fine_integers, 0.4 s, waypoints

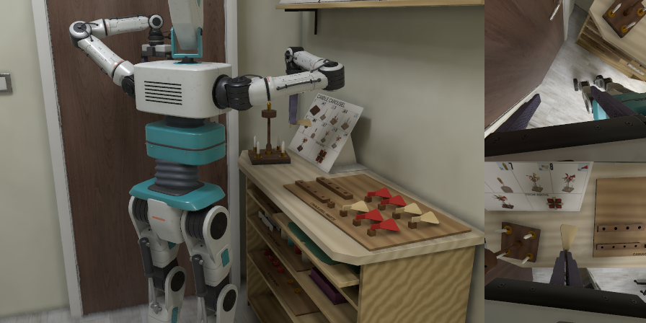R 432 -231 1071, -3 1 -100, -73 -69 1, 5. L 262 326 1198, 0 0 -100, 0 -100 0, 128. Base. Camera -1308 -1155 1492, 79 53 -29, 56 -83 -1
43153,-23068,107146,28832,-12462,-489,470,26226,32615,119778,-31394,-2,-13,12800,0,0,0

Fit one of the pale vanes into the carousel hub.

52741,-12450,112015,28431,-13331,23,0,26211,32623,119775,-31416,-2,-2,12800,-8,1,-3
